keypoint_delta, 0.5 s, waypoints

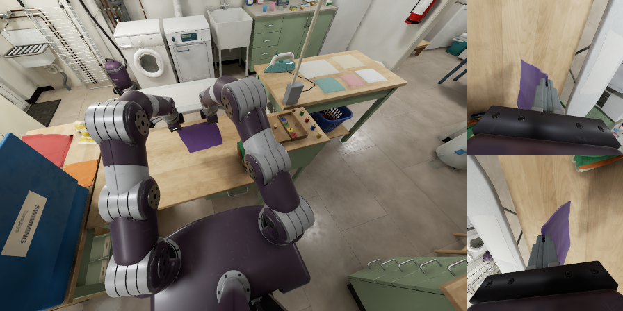R -120 580 602, -12 91 39, 27 41 -87, 4. L -282 579 554, -12 91 39, -27 -41 87, 3. Base. Camera 1642, 0 83 55, 100 0 0

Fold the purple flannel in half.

R504503489502503495500499503 L504502489502502495500498503 B500500500
